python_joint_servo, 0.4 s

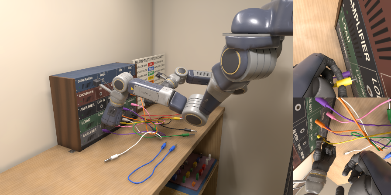R joints 54 49 -82 91 105 -51 110, 512 -17 1031, 17 95 27, 18 24 -95, 12, tips 17 28 107, 17 66 108, 7 44 74, -10 41 66, -21 39 59. L joints -37 49 48 68 -29 -79 103, 651 81 908, 52 -60 -61, 1 -71 71, 1, tips 17 -35 105, 19 -57 107, 6 -45 62, -10 -44 55, -22 -42 50. Torso joints 613. Base. Camera -5 840 1311, 49 -82 -28, -86 -51 -1
right.servo_j([0.940, 0.854, -1.425, 1.586, 1.824, -0.894, 1.928])
right.gripper.move(0.012)
right.move_thumb(0.017, 0.028, 0.107)
right.move_index(0.017, 0.066, 0.108)
right.move_middle(0.007, 0.044, 0.074)
right.move_ring(-0.010, 0.041, 0.066)
right.move_little(-0.021, 0.039, 0.059)
left.servo_j([-0.642, 0.859, 0.841, 1.185, -0.501, -1.383, 1.800])
left.gripper.move(0.001)
left.move_thumb(0.017, -0.035, 0.105)
left.move_index(0.019, -0.057, 0.107)
left.move_middle(0.006, -0.045, 0.062)
left.move_ring(-0.010, -0.044, 0.055)
left.move_little(-0.022, -0.042, 0.050)
torso.move(0.613)
base.move(0.000, 0.000, 0.000)

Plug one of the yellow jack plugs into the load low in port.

right.servo_j([0.933, 0.855, -1.422, 1.577, 1.828, -0.896, 1.924])
right.gripper.move(0.013)
right.move_thumb(0.017, 0.027, 0.106)
right.move_middle(0.006, 0.044, 0.073)
left.servo_j([-0.583, 0.915, 0.825, 1.077, -0.511, -1.339, 1.799])
left.gripper.move(0.000)
left.move_thumb(0.020, -0.050, 0.097)
left.move_index(0.022, -0.041, 0.097)
left.move_little(-0.022, -0.041, 0.050)
